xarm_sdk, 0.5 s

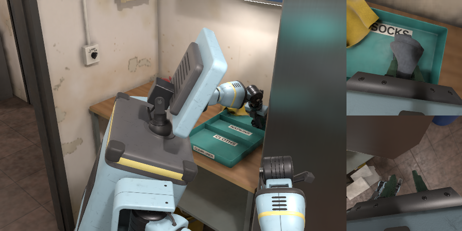R 432 -178 201, 26 13 -96, 45 -89 0, 43. L 615 691 36, 33 31 -89, 69 -72 0, 28. Base. Camera 63 -954 969, 6 88 -47, 100 -6 0
right.set_servo_cartesian([432.4, -178.1, 201.1, -180.0, -17.0, 27.0])
right.set_gripper_position(334)
left.set_servo_cartesian([614.9, 690.7, 36.4, 180.0, -27.0, 43.7])
left.set_gripper_position(219)
base.move(0.0, 0.0, 0.0)

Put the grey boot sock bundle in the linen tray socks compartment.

right.set_servo_cartesian([432.3, -178.2, 201.1, -179.9, -17.0, 27.0])
left.set_servo_cartesian([615.6, 690.5, 22.7, 180.0, -27.0, 43.5])
left.set_gripper_position(215)
